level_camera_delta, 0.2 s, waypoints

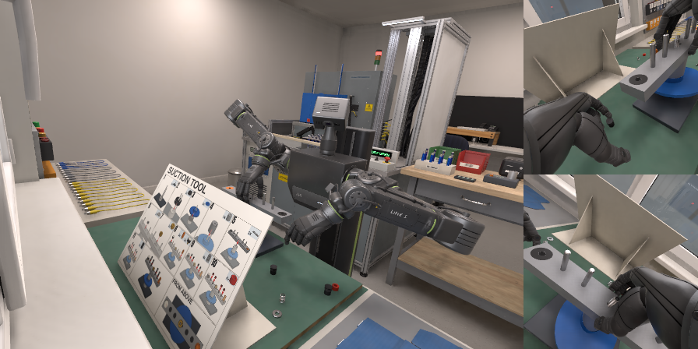R -2 322 828, 12 99 -12, -71 0 -70, 40, tips 13 13 105, 17 65 105, 3 65 105, -10 65 102, -23 72 92. L 132 371 679, -14 92 36, 93 0 37, 38, tips 13 -5 105, 13 -73 105, 5 -37 62, -9 -34 55, -18 -32 50. Base. Camera 1273, 2 27 96, 100 -8 0

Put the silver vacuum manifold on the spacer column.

R501500500500500500499t500499500i500501500m500501500r500501500l500501500 L500500500500500500501t500500500m500500500r500500500l500500500 B500500500
